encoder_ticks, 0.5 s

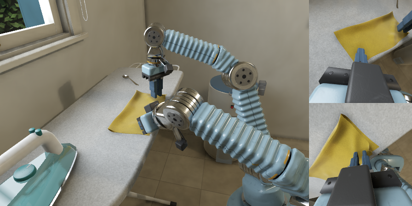R joints 9 -1 -18 60 -21 108 44, 318 -522 910, 1 -4 -100, -98 -18 0, 14. L joints -45 56 30 37 -15 60 -23, 448 -373 899, 11 -78 -62, -99 -15 0, 0. Torso joints 237. Camera 663 128 1279, -40 -78 -49, -88 48 -4
2151,2040,1843,2732,1809,3280,2544,14,1537,2684,2388,2472,1875,2726,1787,0,237

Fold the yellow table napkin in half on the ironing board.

2158,1991,1837,2800,1799,3253,2531,14,1536,2685,2388,2471,1874,2726,1787,0,237
